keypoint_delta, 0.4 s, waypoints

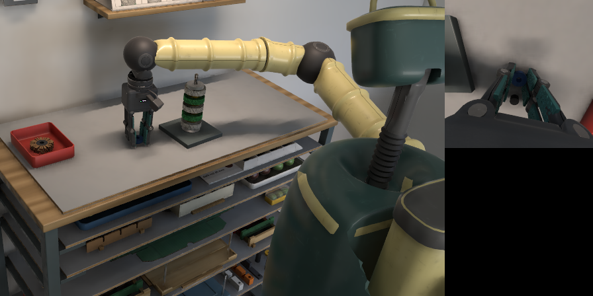R -136 723 1206, 0 100 0, -89 0 -45, 25. Camera 756, 7 52 85, 99 -12 0

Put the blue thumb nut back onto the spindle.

R500460500478500489522500511
